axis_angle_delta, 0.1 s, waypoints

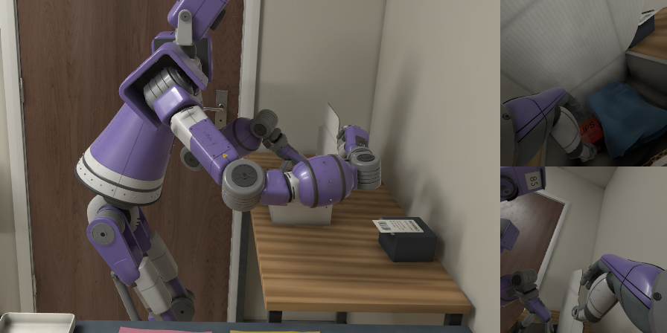R 491 -113 254, -23 83 -51, 26 55 79, 42, tips 15 18 124, 21 75 125, 4 75 125, -12 76 121. L 405 106 47, 0 0 -100, -100 -6 0, 57, tips 14 -11 124, 21 -82 125, 4 -82 125, -13 -83 121. Base. Camera 222 -1705 748, 2 94 -33, 100 0 6

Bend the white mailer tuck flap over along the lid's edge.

right position: 0.0 0.1 0.1; rotation: -0.47 -0.80 0.39 0.4; gripper: 4.2; thumb: 0.0 0.0 0.0; index: 0.0 0.0 0.0; middle: 0.0 0.0 0.0; ring: 0.0 0.0 0.0
left position: 0.0 0.0 4.0; rotation: 0.62 -0.76 0.17 0.3; gripper: 5.7; thumb: 0.0 0.1 0.0; index: 0.0 0.1 0.0; middle: 0.0 0.0 0.0; ring: 0.0 0.0 0.0
base: 0.0 0.0 0.0
